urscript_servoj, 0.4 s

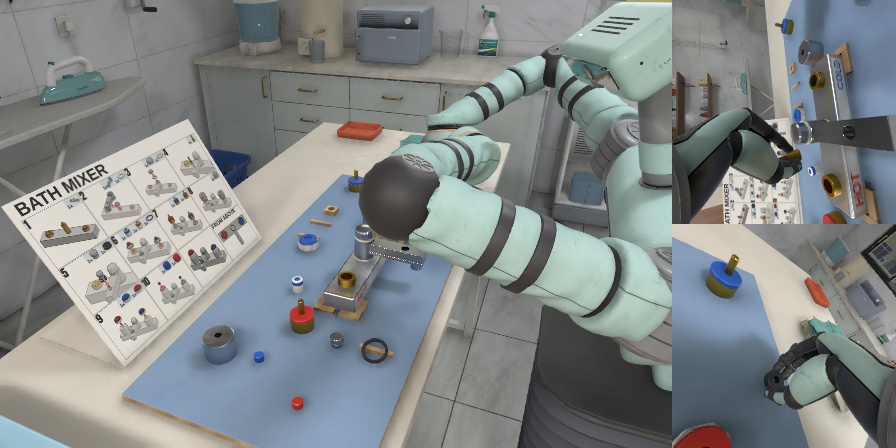R joints 121 87 -115 116 -143 90 -96, 546 -379 39, 0 0 -100, 62 -79 0, 17, tips 13 24 104, 20 55 105, 5 54 105. L joints 124 45 -84 122 92 -108 90, 507 21 140, 40 45 -80, -77 64 -2, 3, tips 13 -27 104, 14 -50 106, 5 -37 56. Torso joints 130. Base. Camera 264 759 587, 36 -79 -50, -92 -40 -3
servoj([2.1113, 1.5261, -2.0031, 2.0172, -2.4944, 1.5692, -1.6774]) # right
rq_move(200) # right
set_thumb([0.013, 0.024, 0.104]) # right
set_index([0.020, 0.055, 0.105]) # right
set_middle([0.005, 0.054, 0.105]) # right
servoj([2.1587, 0.7816, -1.4668, 2.1350, 1.6034, -1.8857, 1.5754]) # left
rq_move(245) # left
set_thumb([0.013, -0.027, 0.104]) # left
set_index([0.014, -0.050, 0.106]) # left
set_middle([0.005, -0.037, 0.056]) # left
set_torso([0.130])
set_base([0.000, 0.000, 0.0000])

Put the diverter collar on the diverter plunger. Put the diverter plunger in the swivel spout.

servoj([2.1115, 1.5242, -2.0028, 2.0166, -2.4943, 1.5701, -1.6769]) # right
rq_move(247) # right
set_thumb([0.014, 0.035, 0.101]) # right
set_index([0.019, 0.048, 0.103]) # right
set_middle([0.006, 0.049, 0.104]) # right
servoj([2.2855, 0.6048, -1.5949, 2.1779, 1.6784, -2.0578, 1.7610]) # left
rq_move(255) # left
set_thumb([0.014, -0.032, 0.102]) # left
set_index([0.014, -0.045, 0.104]) # left
